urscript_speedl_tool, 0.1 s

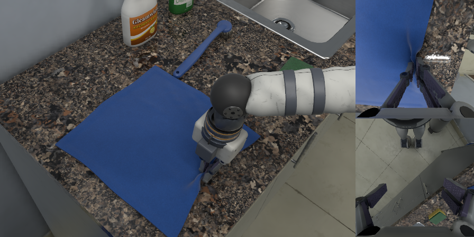R 486 491 366, 0 100 0, -100 0 -5, 120. L 95 648 383, -4 100 4, 77 6 -64, 6. Camera 1578, 4 79 62, 100 -5 0

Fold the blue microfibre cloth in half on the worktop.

speedl(in_tool([0.000, 0.000, 0.000, 0.00, 0.00, 0.00]), a=5) # right
rq_move(0) # right
speedl(in_tool([-0.001, -0.009, -0.008, 0.00, 0.00, 0.00]), a=5) # left
rq_move(240) # left
